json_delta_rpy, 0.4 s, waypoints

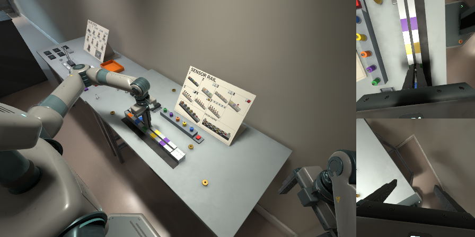R 525 -499 244, 0 0 -100, -65 -76 0, 128. L 526 224 70, 0 0 -100, -100 0 0, 6. Base. Camera 174 -387 814, 48 51 -71, 71 -70 -1

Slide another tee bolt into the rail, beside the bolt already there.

{"right": {"position": {"x": -0.3, "y": 0.6, "z": 0.4}, "rotation": {"roll": -0.1, "pitch": 0.0, "yaw": 0.0}}, "left": {"position": {"x": -0.1, "y": 79.9, "z": 0.2}, "rotation": {"roll": 0.3, "pitch": 0.1, "yaw": 0.0}, "grip": 0.00}, "base": {"forward": 0.0, "left": -0.1, "turn_left": 0.0}}
